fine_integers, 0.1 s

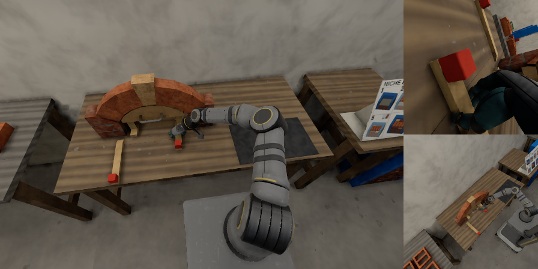R 547 194 16, 34 3 -94, -11 99 0, 25, tips 16 20 104, 16 59 105, 3 57 105. Base. Head -8 55. Camera 12 148 772, 57 -8 -82, -14 -99 0
54678,19407,1625,-1521,27892,199,2527,1621,2004,10445,1649,5863,10496,270,5719,10477,0,0,0,-1412,9602

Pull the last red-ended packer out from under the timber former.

54584,21621,1574,-2716,27791,528,972,1596,5176,9130,1677,3675,9703,350,4624,10025,0,-3,2,-1406,9602
